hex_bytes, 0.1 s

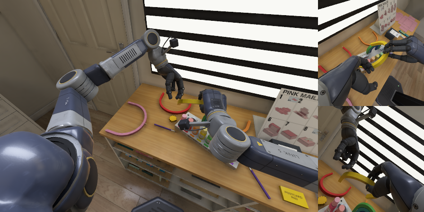R 175 347 357, 7 76 65, 12 -65 75, 12, tips 15 34 124, 23 61 125, 6 61 125, -10 43 56, -22 42 51. L 67 348 397, 3 71 -71, -77 -43 -47, 33, tips 15 -23 124, 23 -71 125, 7 -71 125, -10 -40 66, -21 -39 60. Base. Camera 653, 0 72 70, 100 0 0

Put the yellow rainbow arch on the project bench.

8847CE7E37C4853781FFF800800800800800800800800800800800800800800800800800800800800800A6B800800800800800800800800800800800800800800800800800800
